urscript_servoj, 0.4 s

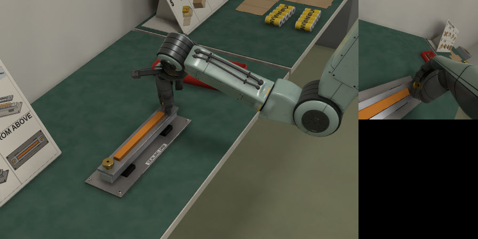R joints -25 14 95 -32 -90 56, 618 146 921, 0 0 -100, 81 -59 0, 20, tips 20 36 149, 31 75 150, 8 75 150, -14 51 67. Torso joints 740. Camera -263 870 1737, 60 -52 -61, -68 -74 -4
servoj([-0.4432, 0.2526, 1.6645, -0.5593, -1.5685, 0.9708])
rq_move(211)
set_thumb([0.020, 0.036, 0.149])
set_index([0.031, 0.075, 0.150])
set_middle([0.008, 0.075, 0.150])
set_ring([-0.014, 0.051, 0.067])
set_torso([0.740])

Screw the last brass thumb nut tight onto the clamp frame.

servoj([-0.4431, 0.2528, 1.6638, -0.5587, -1.5681, 0.9694])
rq_move(188)
set_thumb([0.020, 0.029, 0.149])
set_index([0.031, 0.082, 0.150])
set_middle([0.008, 0.082, 0.150])
set_ring([-0.013, 0.051, 0.069])
